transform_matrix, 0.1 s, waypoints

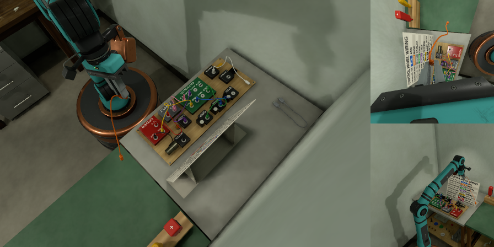R 631 36 469, 33 2 -94, -82 -49 -29, 11. Camera 1059 23 1019, -39 18 -90, 55 84 -7
matrix: 0.469 -0.819 0.330 0.631 -0.870 -0.493 0.015 0.036 0.150 -0.295 -0.944 0.469; gripper: 0.011

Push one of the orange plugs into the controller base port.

matrix: 0.528 -0.784 0.325 0.623 -0.835 -0.549 0.033 0.066 0.152 -0.289 -0.945 0.470; gripper: 0.000
